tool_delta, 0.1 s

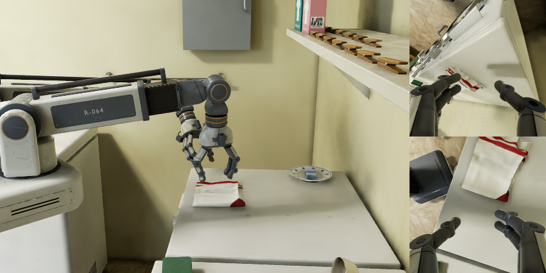R 28 449 1145, 0 100 9, 92 -3 38, 60, tips 0 -39 145, 12 38 146, -12 38 147. L -9 516 1470, 34 74 -57, 70 20 68, 59, tips 0 39 146, 12 -38 147, -12 -38 147. Camera 575, 0 28 96, 100 1 0

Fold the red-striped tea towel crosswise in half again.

R500500500500500500501t500500500i500501500m500501500 L500500500501499500501i500500500m500500500
